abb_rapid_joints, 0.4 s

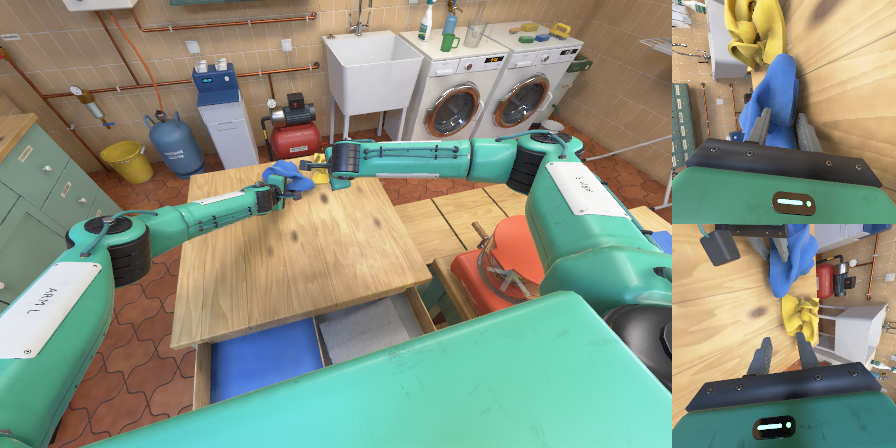R joints 77 39 -93 99 37 -63 -15, 719 -180 978, 67 0 -74, 74 0 67, 36. L joints 71 5 -111 49 17 -13 -9, 836 -48 851, 72 -45 -53, -45 28 -85, 38. Torso joints 719. Base. Camera 129 -22 1504, 60 -17 -78, -28 -96 0
T_ROB_R: MoveAbsJ [76.7,39.4,-93.4,99.1,36.7,-63.4,-15.2], vmax, fine, tool0;
T_ROB_R: g_MoveTo 36.0;
T_ROB_L: MoveAbsJ [71.3,5.3,-110.8,48.6,17.0,-12.9,-9.5], vmax, fine, tool0;
T_ROB_L: g_MoveTo 38.0;
Set_torso [719.3];
Set_base [0.0,0.0,0.0];

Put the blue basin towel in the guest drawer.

T_ROB_L: MoveAbsJ [71.3,4.9,-111.0,47.9,17.3,-12.6,-9.5], vmax, fine, tool0;
T_ROB_L: g_MoveTo 38.2;
Set_base [0.1,-0.1,0.0];
